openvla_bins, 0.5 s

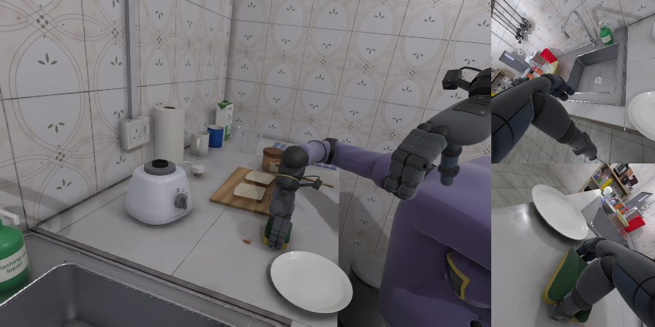R 88 181 725, -19 91 38, -28 32 -91, 80, tips 15 -8 105, 26 88 106, 7 88 106. L 232 22 356, -12 93 36, 89 -7 46, 83, tips 17 11 104, 26 -92 107, 7 -92 107. Camera 436, 12 -92 -36

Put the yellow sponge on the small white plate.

117 128 123 128 128 128 121 129 145 129 128 116 128 128 122 128 128 128 128 128 128 128 255 128 128 128 128 128 128 128 128 128
